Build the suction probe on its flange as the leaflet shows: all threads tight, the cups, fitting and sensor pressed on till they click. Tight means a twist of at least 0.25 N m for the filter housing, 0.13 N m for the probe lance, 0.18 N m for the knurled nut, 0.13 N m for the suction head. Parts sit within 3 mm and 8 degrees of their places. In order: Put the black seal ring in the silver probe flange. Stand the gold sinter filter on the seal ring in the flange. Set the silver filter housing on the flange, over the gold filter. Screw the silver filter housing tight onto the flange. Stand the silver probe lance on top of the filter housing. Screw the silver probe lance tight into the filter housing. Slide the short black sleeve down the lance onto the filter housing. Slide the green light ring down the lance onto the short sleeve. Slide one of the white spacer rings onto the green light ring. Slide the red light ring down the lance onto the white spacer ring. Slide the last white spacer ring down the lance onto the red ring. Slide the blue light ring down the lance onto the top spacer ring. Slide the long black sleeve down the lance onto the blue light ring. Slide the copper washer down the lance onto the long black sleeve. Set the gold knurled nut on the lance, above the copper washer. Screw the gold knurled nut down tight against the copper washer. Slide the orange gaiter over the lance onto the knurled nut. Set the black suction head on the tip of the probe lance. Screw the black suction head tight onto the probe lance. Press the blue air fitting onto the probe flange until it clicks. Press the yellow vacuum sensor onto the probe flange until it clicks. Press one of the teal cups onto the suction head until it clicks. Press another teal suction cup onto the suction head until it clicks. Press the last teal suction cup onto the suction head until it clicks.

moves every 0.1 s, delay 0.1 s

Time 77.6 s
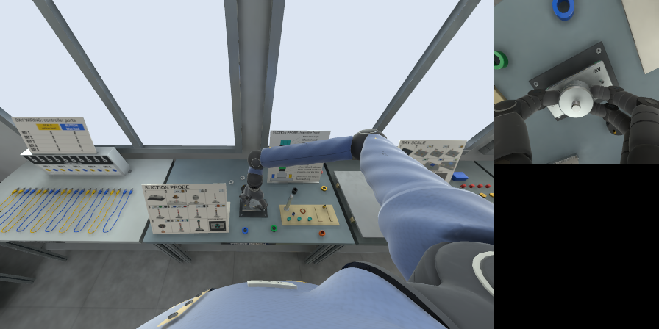C549 R508724367500600500416500554043t500464661i515530660m485529660e608601359 E491548

R500498498500525500500e503504497
R500498498500533500500
R500498498500534500500
R499498498500534500500
R499498498500534500500e502506496
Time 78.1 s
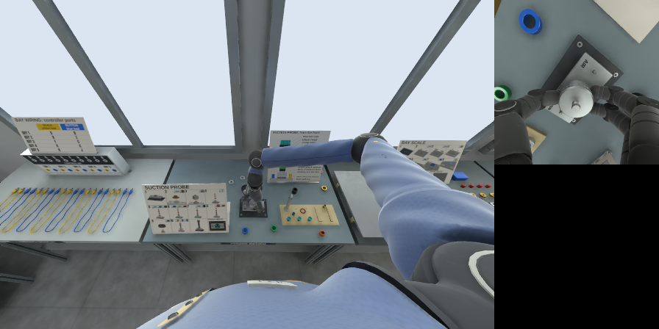C549 R508724367500600500451500587043t500464661i515530660m485529660e609604358 E491548

R499498498500535500500
R500498498500533500500
R500498498500521500500
hold
hold
